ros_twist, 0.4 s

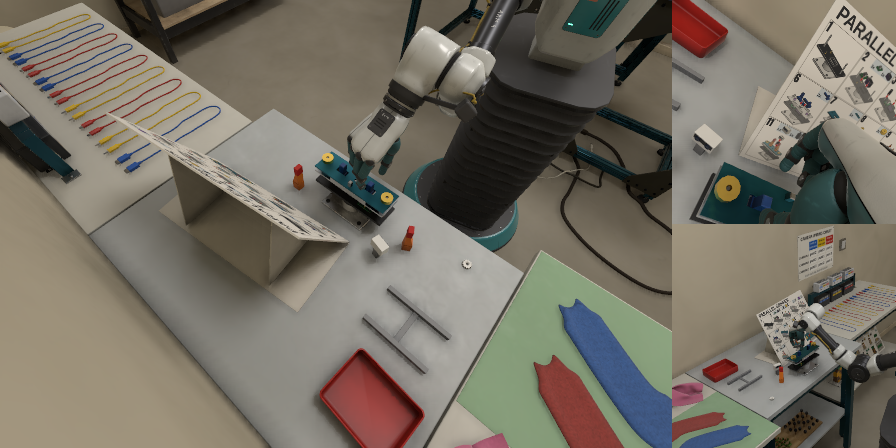R 657 -298 149, 0 0 -100, 92 -38 0, 26, tips 15 18 125, 15 75 126, 7 44 74, -10 41 66, -22 39 60. Base. Camera 1039 -203 630, -45 -20 -87, -44 90 2

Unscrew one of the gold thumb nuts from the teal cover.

twist: {linear: {x: -0.043, y: -0.136, z: -0.005}, angular: {x: -0.01, y: 0.00, z: -0.72}}
gripper: {position: 0.026}
thumb: {thumb_x: 0.000, thumb_y: 0.000, thumb_z: 0.000}
index: {index_x: 0.000, index_y: 0.000, index_z: 0.000}
middle: {middle_x: 0.000, middle_y: 0.000, middle_z: 0.000}
ring: {ring_x: 0.000, ring_y: 0.000, ring_z: 0.000}
little: {little_x: 0.000, little_y: 0.000, little_z: 0.000}
cmd_vel: {linear: {x: 0.000, y: 0.000}, angular: {z: 0.000}}
